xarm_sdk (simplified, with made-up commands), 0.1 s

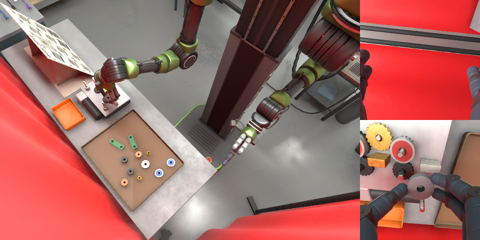R 473 -363 958, 12 -1 -99, -12 99 -2, 30, tips 0 -24 145, 12 22 146, -12 23 146. L 359 215 1071, 100 0 7, 7 0 -100, 126, tips 0 75 145, 12 -74 147, -12 -74 147. Base. Camera 694 193 1857, -36 -24 -90, -67 74 7
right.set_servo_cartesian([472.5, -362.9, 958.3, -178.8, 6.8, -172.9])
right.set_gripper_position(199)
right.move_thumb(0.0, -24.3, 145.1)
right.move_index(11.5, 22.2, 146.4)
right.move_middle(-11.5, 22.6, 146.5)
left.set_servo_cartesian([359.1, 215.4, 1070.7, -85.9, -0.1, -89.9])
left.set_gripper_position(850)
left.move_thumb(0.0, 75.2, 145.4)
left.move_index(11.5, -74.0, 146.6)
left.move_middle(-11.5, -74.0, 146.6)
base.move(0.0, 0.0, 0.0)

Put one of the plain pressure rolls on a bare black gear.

right.set_servo_cartesian([473.7, -392.9, 952.2, -180.7, 0.4, -159.9])
right.set_gripper_position(100)
right.move_thumb(0.0, -16.8, 143.1)
right.move_index(11.5, 15.6, 144.7)
right.move_middle(-11.5, 17.2, 144.7)
left.set_servo_cartesian([359.8, 215.1, 1070.6, -85.8, -0.1, -89.9])
left.move_index(11.5, -74.1, 146.5)
left.move_middle(-11.5, -74.1, 146.5)
